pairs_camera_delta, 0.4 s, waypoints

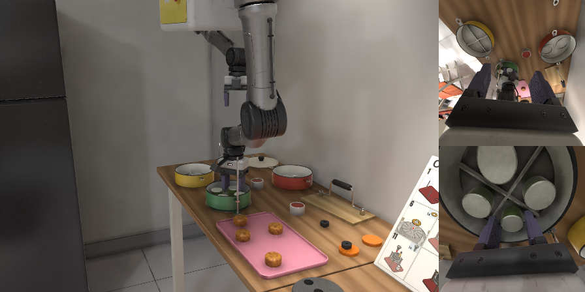R 48 138 1393, 1 96 28, -89 -12 44, 45. L 69 -163 1549, -1 99 15, 98 4 -19, 70. Base. Camera 562, -1 -96 -27

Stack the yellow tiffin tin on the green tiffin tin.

R: position x=+25 y=-92 z=-52 rotation rx=+0.6 ry=-8.9 rz=-2.9 grip=+25 | L: position x=-73 y=+105 z=+5 rotation rx=+3.8 ry=-17.0 rz=-4.8 grip=-42 | base forward=+0 left=+0 turn_left=+0.0
